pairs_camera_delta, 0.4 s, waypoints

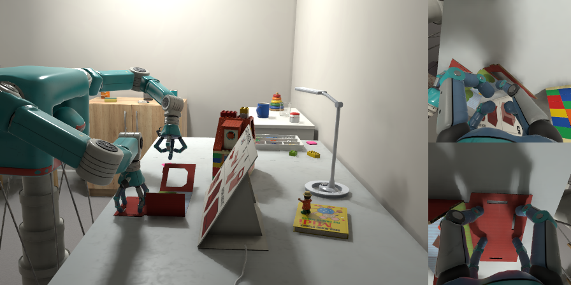R -270 208 1347, -2 97 24, -69 -19 70, 74, tips 0 -43 123, 43 0 123, 0 44 123, -42 0 123. L -172 56 1602, -3 98 -18, 7 18 98, 5, tips 0 0 123, 19 0 91, 0 -19 91, -19 0 91. Base. Camera 538, 2 -97 -23

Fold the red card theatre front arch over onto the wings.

R: position x=-1 y=+9 z=-1 rotation rx=-0.2 ry=+0.2 rz=-0.1 grip=+1 thumb thumb_x=+0 thumb_y=+0 thumb_z=+0 index index_x=+13 index_y=+0 index_z=+1 middle middle_x=+0 middle_y=+2 middle_z=+0 ring ring_x=-6 ring_y=+0 ring_z=+0 | L: position x=+8 y=-1 z=+2 rotation rx=-3.7 ry=+9.2 rz=-4.2 grip=-1 thumb thumb_x=+0 thumb_y=+0 thumb_z=+0 index index_x=+0 index_y=+0 index_z=+0 middle middle_x=+0 middle_y=+0 middle_z=+0 ring ring_x=+0 ring_y=+0 ring_z=+0 | base forward=+0 left=+0 turn_left=+0.0
